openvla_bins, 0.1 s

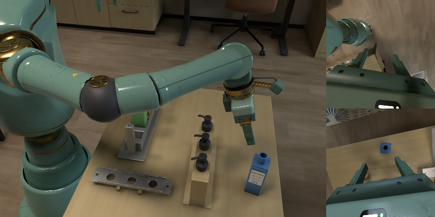R 224 50 784, 34 74 58, -16 65 -74, 78. L -222 -412 1211, -9 69 72, 71 -46 53, 68. Base. Camera 776, 0 -75 -66

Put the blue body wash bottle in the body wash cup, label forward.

138 138 127 126 139 136 182 128 128 128 128 128 128 158 128 128 128
